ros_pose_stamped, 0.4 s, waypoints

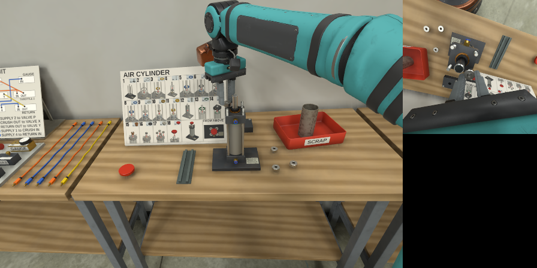R 613 156 226, 0 0 -100, -26 96 0, 22. Base. Camera -18 317 539, 83 -10 -56, -17 -98 -9
pose: {position: {x: 0.6129, y: 0.1558, z: 0.2261}, orientation: {x: -0.133, y: 0.991, z: 0.002, w: 0.001}}
gripper: {position: 0.0224}
base: {forward: 0.0000, left: 0.0000, turn_left: 0.000}

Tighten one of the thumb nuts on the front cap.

pose: {position: {x: 0.6120, y: 0.1552, z: 0.2260}, orientation: {x: 0.101, y: 0.995, z: 0.001, w: -0.003}}
gripper: {position: 0.0124}
base: {forward: -0.0002, left: 0.0004, turn_left: 0.000}
